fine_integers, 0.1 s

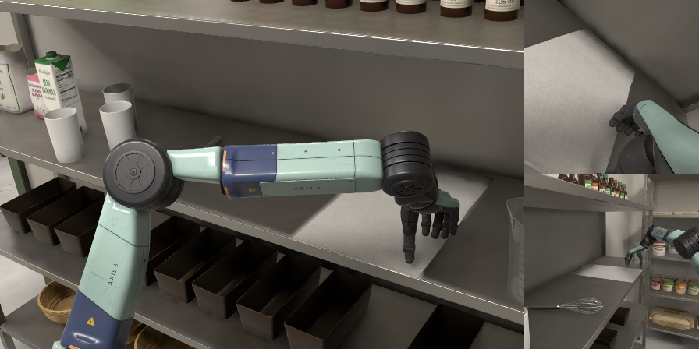R 617 158 34, 0 1 -100, 71 71 1, 70, tips 15 4 125, 21 89 125, 4 89 125, -12 90 121, -27 89 109. Camera 245 -662 640, 12 88 -46, 98 -17 -8
61674,15773,3402,-12013,-29018,-140,6952,1513,441,12465,2127,8903,12527,415,8884,12520,-1248,9033,12149,-2683,8904,10917

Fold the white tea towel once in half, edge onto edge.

61580,15802,1902,-12008,-29020,-30,6937,1507,370,12445,2124,8885,12524,413,8963,12516,-1250,9014,12149,-2753,9163,10819
